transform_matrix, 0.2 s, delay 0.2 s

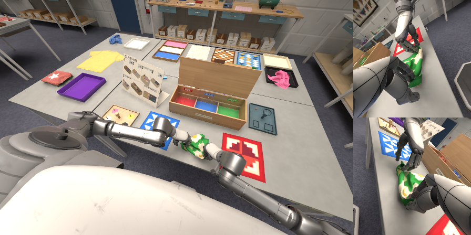R 391 -66 31, 0 0 -100, 71 70 0, 0, tips 17 41 136, 25 54 136, 7 55 137, -12 51 131. L 407 97 36, 0 0 -100, -35 94 0, 39, tips 14 -23 134, 25 -78 135, 7 -79 135, -11 -80 131. Base. Head 20 54. Camera 122 25 744, 54 20 -82, 34 -94 0
right matrix: -0.703 0.711 -0.002 0.391 0.711 0.703 0.001 -0.066 0.002 -0.001 -1.000 0.031; gripper: 0.000; thumb: 0.017 0.041 0.136; index: 0.025 0.054 0.136; middle: 0.007 0.055 0.137; ring: -0.012 0.051 0.131
left matrix: -0.936 -0.352 -0.004 0.407 -0.352 0.936 0.003 0.097 0.002 0.004 -1.000 0.036; gripper: 0.039; thumb: 0.014 -0.023 0.134; index: 0.025 -0.078 0.135; middle: 0.007 -0.079 0.135; ring: -0.011 -0.080 0.131
base: 0.000 0.000 0.000
head: 0.351 0.951

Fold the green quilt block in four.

right thumb: 0.020 0.064 0.128; index: 0.022 0.043 0.131; middle: 0.006 0.046 0.133; ring: -0.012 0.052 0.131
left matrix: -0.936 -0.352 -0.003 0.407 -0.352 0.936 0.003 0.098 0.002 0.004 -1.000 0.036; gripper: 0.026; thumb: 0.015 -0.031 0.134; index: 0.025 -0.071 0.135; middle: 0.007 -0.072 0.135; ring: -0.011 -0.072 0.131
base: 0.000 0.000 0.001
